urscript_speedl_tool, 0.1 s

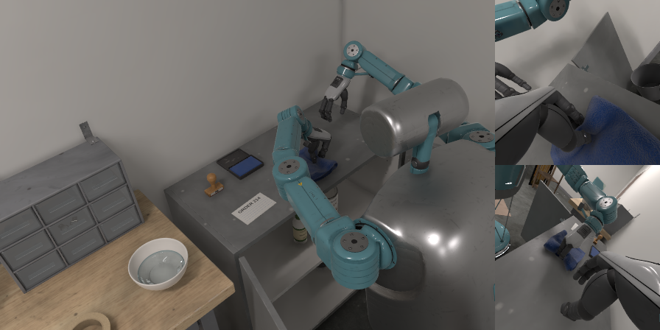R 216 830 1318, 0 100 0, -83 0 -56, 48, tips 15 15 124, 21 78 126, 4 79 125. L 142 912 1184, -3 100 2, -85 -2 -52, 10, tips 15 -24 125, 21 -48 125, 4 -50 126. Camera 1735, -7 61 79, 99 12 0

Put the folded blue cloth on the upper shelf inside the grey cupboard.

speedl(in_tool([0.000, 0.000, 0.000, 0.00, 0.00, 0.00]), a=5) # right
rq_move(126) # right
set_thumb([0.000, 0.000, 0.000]) # right
set_index([0.000, 0.000, 0.000]) # right
set_middle([0.000, 0.000, 0.000]) # right
speedl(in_tool([0.004, 0.009, -0.044, -0.01, -0.02, 0.00]), a=5) # left
rq_move(255) # left
set_thumb([0.000, 0.000, 0.000]) # left
set_index([0.000, 0.000, 0.000]) # left
set_middle([0.000, 0.000, 0.000]) # left
